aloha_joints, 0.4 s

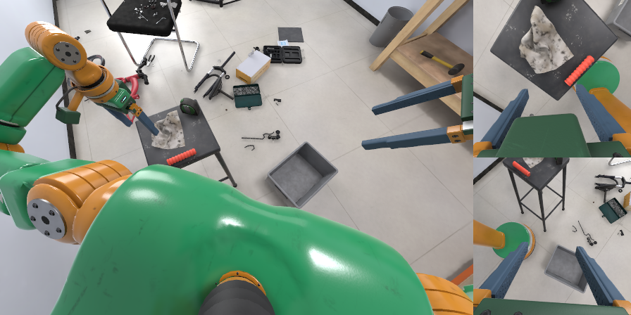R joints 135 66 -115 99 -48 84 -46, 348 -180 949, 8 49 -87, 98 -18 -1, 80. L joints -51 77 62 118 88 -103 17, 250 363 813, 0 0 -100, 0 -100 0, 80. Torso joints 666. Head 19 69. Camera 105 19 1208, 34 12 -93, 33 -95 0
[-0.893, 1.349, 1.089, 2.059, 1.534, -1.797, 0.297, 1.00, 2.357, 1.160, -2.004, 1.730, -0.840, 1.468, -0.809, 1.00, 0.666, 0.332, 1.199]

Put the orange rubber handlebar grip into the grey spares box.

[-0.891, 1.357, 1.115, 2.056, 1.551, -1.821, 0.300, 1.00, 2.373, 1.147, -2.005, 1.712, -0.826, 1.484, -0.809, 1.00, 0.653, 0.332, 1.199]
